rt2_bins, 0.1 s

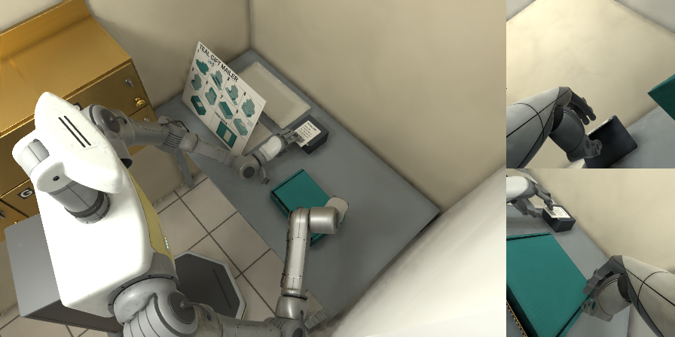R 639 -83 936, 0 -7 -100, 88 47 -3, 12, tips 16 36 134, 25 65 135, 6 65 135, -11 65 131. L 695 267 880, 83 15 -53, -53 -9 -85, 38, tips 14 -24 134, 25 -77 136, 6 -78 135, -11 -78 131. Base. Camera 223 -366 2146, 19 42 -89, 89 -45 -2

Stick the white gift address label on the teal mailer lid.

0 128 128 128 128 128 128 226 128 128 128 128 128 128 128 128 128 128 128 128 133 130 128 128 129 126 162 128 128 128 128 128 128 128 128 128 128 128 128 128 128 128
